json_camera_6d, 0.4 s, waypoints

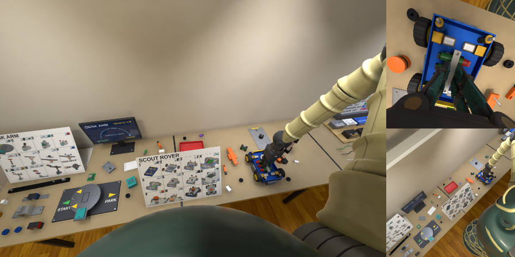R 442 207 929, 0 67 74, -99 13 -11, 13. Base. Camera 1674, 0 -68 -74
{"arm": {"position": [0.442, 0.207, 0.929], "rotation": [0.169, 0.732, -0.660, -0.986, 0.125, -0.114], "gripper": 0.013}, "base": [0.000, 0.000, 0.000]}

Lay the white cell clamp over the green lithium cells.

{"arm": {"position": [0.442, 0.212, 0.935], "rotation": [0.170, 0.729, -0.663, -0.985, 0.121, -0.119], "gripper": 0.000}, "base": [0.000, 0.000, 0.001]}
